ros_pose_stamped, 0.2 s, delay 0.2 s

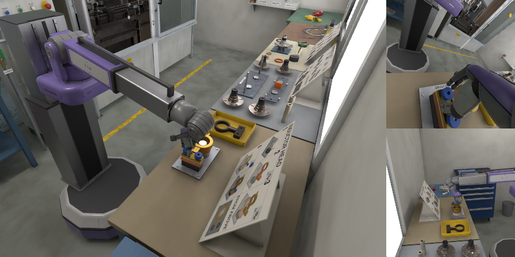R 675 -38 955, 3 0 -100, -72 69 -2, 37, tips 15 22 122, 24 74 123, 6 73 123, -8 31 78, -18 32 70. Camera 1012 -617 1594, -37 69 -62, 86 50 4
pose: {position: {x: 0.6751, y: -0.0376, z: 0.9546}, orientation: {x: -0.392, y: 0.920, z: -0.007, w: 0.012}}
gripper: {position: 0.0371}
thumb: {thumb_x: 0.0151, thumb_y: 0.0216, thumb_z: 0.1220}
index: {index_x: 0.0238, index_y: 0.0741, index_z: 0.1227}
middle: {middle_x: 0.0063, middle_y: 0.0734, middle_z: 0.1228}
ring: {ring_x: -0.0082, ring_y: 0.0311, ring_z: 0.0783}
little: {little_x: -0.0180, little_y: 0.0323, little_z: 0.0702}

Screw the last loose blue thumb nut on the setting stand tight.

pose: {position: {x: 0.6749, y: -0.0383, z: 0.9547}, orientation: {x: -0.374, y: 0.927, z: -0.007, w: 0.011}}
gripper: {position: 0.0084}
thumb: {thumb_x: 0.0151, thumb_y: 0.0311, thumb_z: 0.1216}
index: {index_x: 0.0238, index_y: 0.0631, index_z: 0.1227}
middle: {middle_x: 0.0063, middle_y: 0.0646, middle_z: 0.1228}
ring: {ring_x: -0.0083, ring_y: 0.0309, ring_z: 0.0779}
little: {little_x: -0.0177, little_y: 0.0329, little_z: 0.0697}
